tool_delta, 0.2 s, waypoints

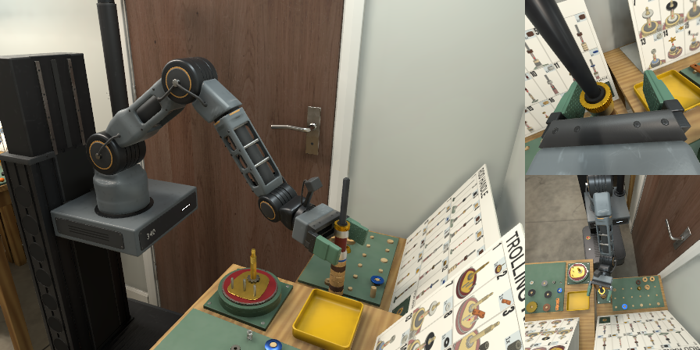R 172 394 631, 71 15 -69, -70 0 -71, 89. Base. Camera 567, 0 37 93, 100 -1 0

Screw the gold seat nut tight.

R494513503500496500502 B500500500
